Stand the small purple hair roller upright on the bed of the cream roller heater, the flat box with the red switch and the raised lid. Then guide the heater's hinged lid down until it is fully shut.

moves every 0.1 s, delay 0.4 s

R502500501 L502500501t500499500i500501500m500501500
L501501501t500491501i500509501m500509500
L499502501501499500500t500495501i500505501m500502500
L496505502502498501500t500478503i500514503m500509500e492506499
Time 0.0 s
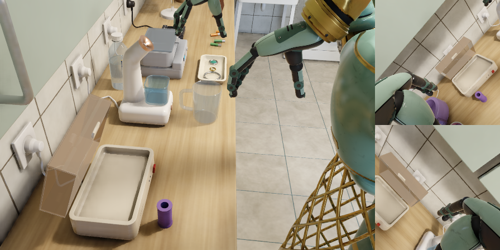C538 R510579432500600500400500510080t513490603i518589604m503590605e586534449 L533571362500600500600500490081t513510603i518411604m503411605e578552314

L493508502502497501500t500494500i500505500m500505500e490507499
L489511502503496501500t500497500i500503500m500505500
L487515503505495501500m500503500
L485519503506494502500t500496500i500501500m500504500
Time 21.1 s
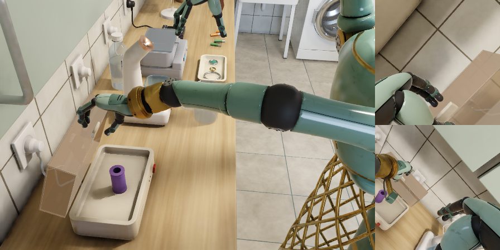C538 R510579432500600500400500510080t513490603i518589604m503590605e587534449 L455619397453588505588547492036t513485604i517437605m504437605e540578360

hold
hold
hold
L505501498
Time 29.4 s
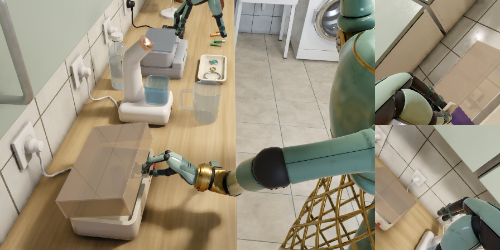C538 R510579432500600500400500510080t513490603i518589604m503590605e587534449 L481649394411545509544589496002t513470605i518456606m503455605e542607357

L502504501
L502504501t502488496i499505498m500502499
L502504500
L502504500
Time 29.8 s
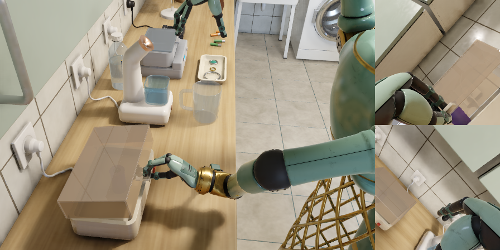C538 R510579432500600500400500510080t513490603i518589604m503590605e586535449 L482651394411544509544590496003t513471605i518456605m503456604e543609357

L502504500
L501504500
L501503500
L501503500
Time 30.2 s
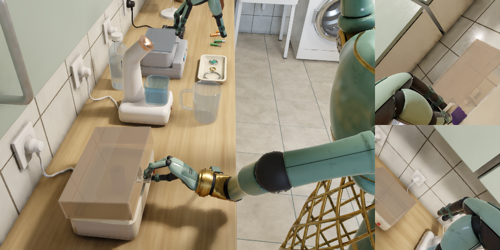C538 R510579432500600500400500510080t513490603i518589604m503590605e586535449 L482653394411544509544590496003t513471605i517457605m503456604e544611358

L501503500
L501503500
L501502501
L501502501i500503499m501502500
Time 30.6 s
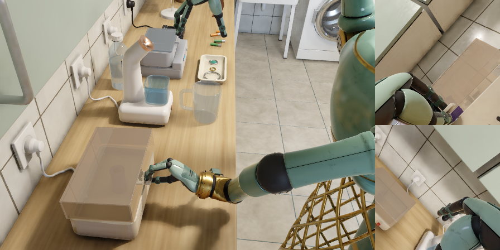C538 R510579432500600500400500510080t513490603i518589604m503590605e586535449 L482654394411544509544590496003t513472605i517457605m503456604e545613359

L501502500500500500500
L501502500
L501502501
L501502501
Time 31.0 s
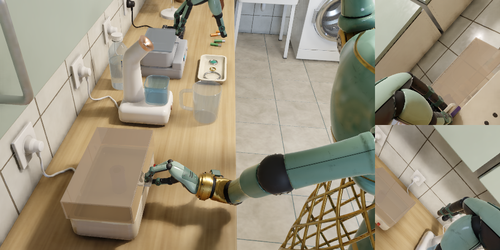C538 R510579432500600500400500510080t513490603i518589604m503590605e586535449 L482655394411544509544590496003t513472605i517457605m503456605e545614359

L501502501
L501499500500500500500
L501499501
hold
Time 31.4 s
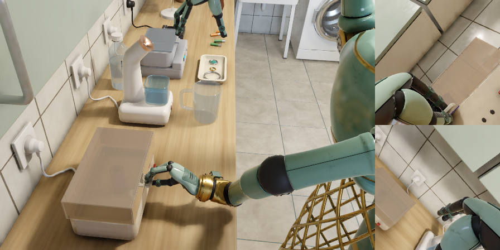C538 R510579432500600500400500510080t513490603i518589604m503590605e586535449 L482656394410543509543590496004t513472605i517457605m504455605e546615360

hold
hold
hold
hold
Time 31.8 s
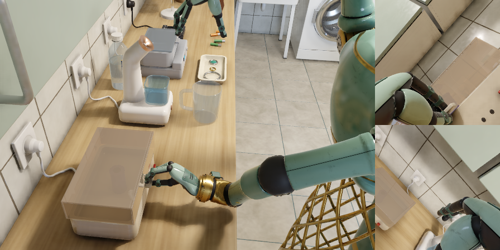C538 R510579432500600500400500510080t513490603i518589604m503590605e586535449 L482656394410543509543590496004t513472605i517457605m504455605e546615360

L503500501499500499500t501494499i500501500m500501500
L506500500t500501500i500499500m500499500
L509499500t500502500i500499500m500499500
L511498499t500504500i500499499m500498499
L513498499t500504499i500498499m500497499
L513499499t500507500i500490500m500491500
L511498498500500499500t500513499i500482500m500484500
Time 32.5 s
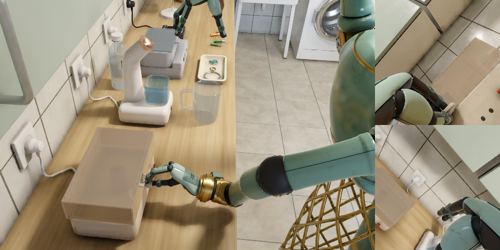C538 R510579432500600500400500510080t513490603i518589604m503590605e586534449 L483656394410544509543590495006t513472606i517454606m504454606e545614359

L511495497500500497500t500520499i500476500m500477500
L511492497500499494500t500524499i500473500m500475500
L512490497499499492500t500525499i500473499m500474501
L512486496499500492500t500518499i500481499m500480500
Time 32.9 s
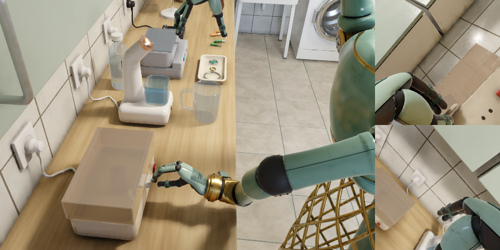C538 R510579432500600500400500510080t513490603i518589604m503590605e586535449 L489656394411544509544590495016t513477605i517449605m504448605e545613358

L512483495499500491500
L511483494499500491500
L510482494499500491500
L509481494499500492500
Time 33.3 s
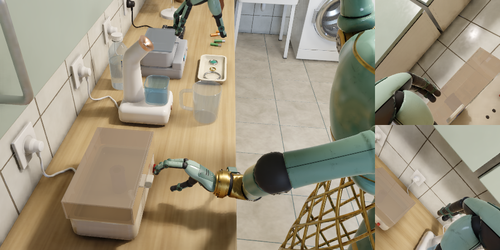C538 R510579432500600500400500510080t513490603i518589604m503590605e586535449 L493652393416553508553585495075t513504605i517416606m504419606e542605353

L508480494499500494500
L508481495499500495500
L508482496499500496500
L506483496500500498500
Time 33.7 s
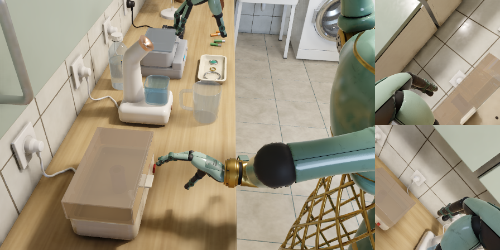C538 R510579432500600500400500510080t513490603i518589604m503590605e586535449 L498645390424565507564576494081t513510603i517413605m504411605e540594347

L505484496500500499500
L505488496500499499500e502492491
L505491497e502497493
L504494498
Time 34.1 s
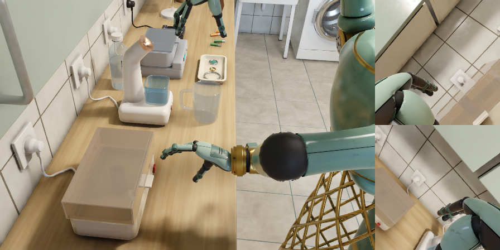C538 R510579432500600500400500510080t513490603i518589604m503590605e586535449 L501637388429570507570571493081t513510603i517413605m504411605e540585342

L502496499500500500500
hold
hold
hold
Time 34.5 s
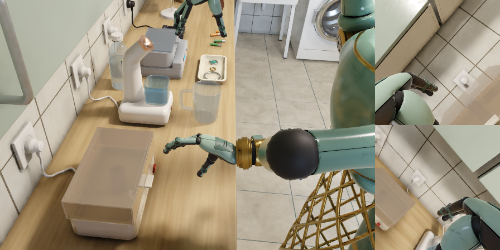C538 R510579432500600500400500510080t513490603i518589604m503590605e586534449 L503632386430571506571570493081t513510603i517413605m504411605e541583339

hold
hold
L500500502
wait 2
L501499501
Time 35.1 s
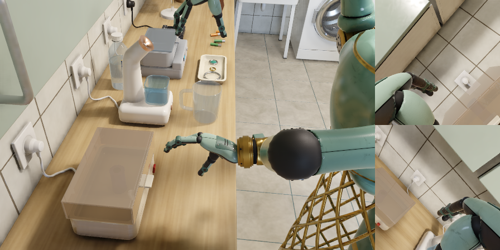C538 R510579432500600500400500510080t513490603i518589604m503590605e586534449 L503631386430571506571570493081t513510603i517413605m504411605e542582339

hold
hold
hold
hold
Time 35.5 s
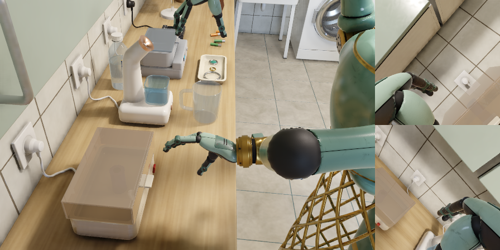C538 R510579432500600500400500510080t513490603i518589604m503590605e586534449 L503631386430571506571570493081t513510603i517413605m504411605e541582339

hold
hold
hold
hold
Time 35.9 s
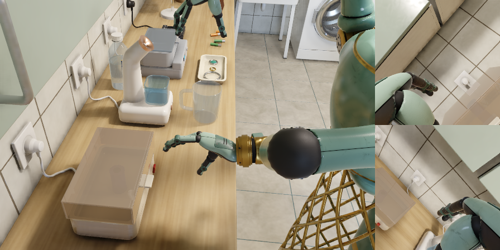C538 R510579432500600500400500510080t513490603i518589604m503590605e586534449 L503631386430571506571570493081t513510603i517413605m504411605e541582339

hold
hold
hold
hold
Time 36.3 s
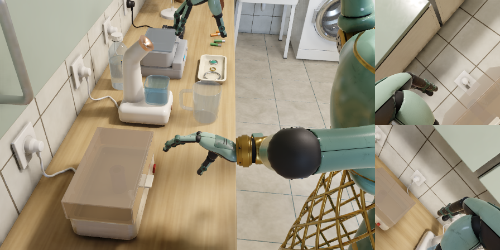C538 R510579432500600500400500510080t513490603i518589604m503590605e586534449 L503631386430571506571570493081t513510603i517413605m504411605e541582339

done
